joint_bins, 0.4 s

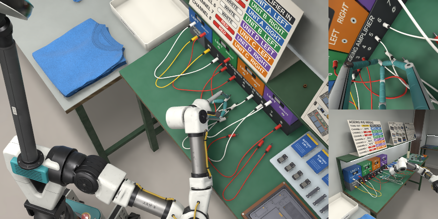R joints -10 73 57 124 -124 83 42, 588 -542 22, 68 -36 -64, -57 30 -77, 13, tips 0 -24 200, 7 -1 197, -7 1 197. Torso joints 120. Base. Camera -341 -785 1829, 41 22 -89, 33 -94 -9

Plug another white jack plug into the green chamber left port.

132 134 131 125 134 133 128 23 128 128 128 128 128 128 128 128 128 128 128 128 128
